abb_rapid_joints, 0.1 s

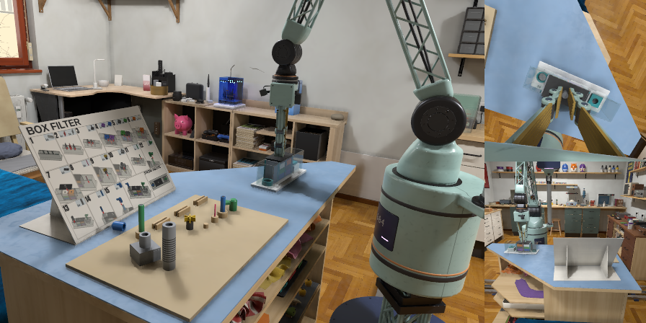R joints 34 22 138 -2 21 -10, 431 -271 120, -1 0 -100, -37 -93 1, 16. Torso joints 31. Base. Camera 751 1014 465, -14 -95 -29, -99 13 6
MoveAbsJ [33.7,21.9,138.1,-1.7,20.5,-10.0], vmax, fine, tool0;
g_MoveTo 16.0;
Set_torso [31.0];
Set_base [0.0,0.0,0.0];

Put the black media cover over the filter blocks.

g_MoveTo 40.3;
Set_base [0.0,0.1,0.0];
